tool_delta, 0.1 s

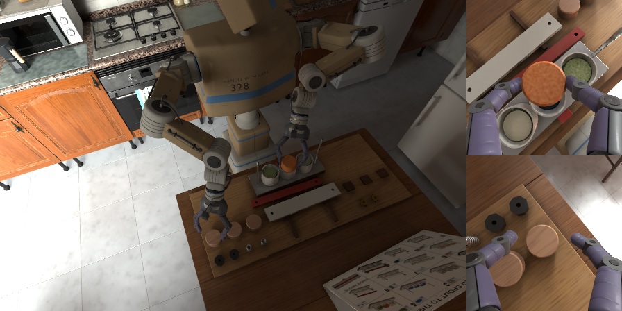R -138 875 292, -17 85 -50, -94 0 33, 70, tips 0 -44 146, 0 43 147. L 150 818 532, -19 81 -56, -94 1 33, 50, tips 0 33 146, 0 -33 146. Base. Camera 963, -6 82 57, 100 7 0

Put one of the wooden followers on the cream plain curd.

R498500502500500500501t500499500i500500500 L498500499500500500485t500486496i500520495 B500500500
